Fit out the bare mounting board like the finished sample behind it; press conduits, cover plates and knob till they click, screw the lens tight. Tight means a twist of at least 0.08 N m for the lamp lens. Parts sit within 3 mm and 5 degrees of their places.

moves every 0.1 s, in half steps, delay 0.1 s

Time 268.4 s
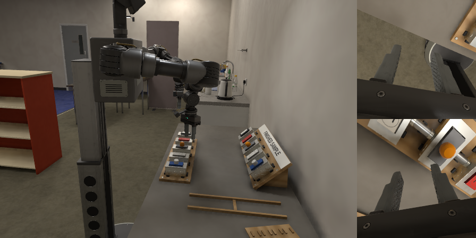C517 R522617557500600500432500573042e533526504 L505605669500600500506500400045e464511705

R572472431500462500500
R570474435500462500500e510458433
R567476436500464500500
R563478438500466500500
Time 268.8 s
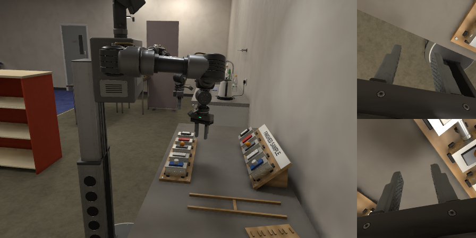C517 R536612543500600500415500553042e536518489 L505605669500600500506500400045e464511705

R553480446498472499500
R540484458498478499500
R528488472500484500500
R518492482500490500500
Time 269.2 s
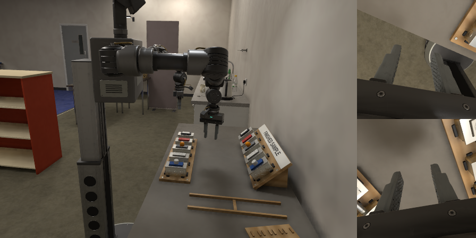C517 R546608533500600500407500536042e536513480 L505605669500600500506500400045e464511705

R509496491
R503498495500498500500
hold
R500500500
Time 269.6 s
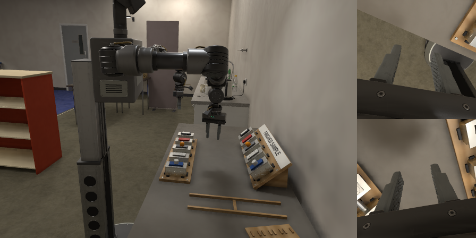C517 R548607531500600500405500533042e536512478 L505605669500600500506500400045e464511705

hold
hold
hold
hold
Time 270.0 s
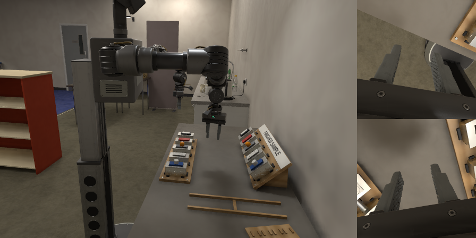C517 R548607531500600500405500533042e536512478 L505605669500600500506500400045e464511705

hold
hold
hold
hold
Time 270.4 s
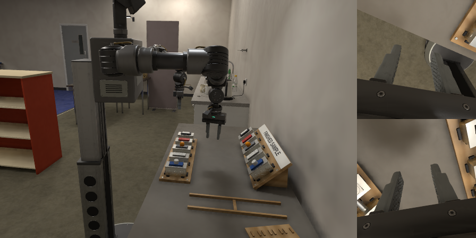C517 R548607531500600500405500533042e536512478 L505605669500600500506500400045e464511705

done
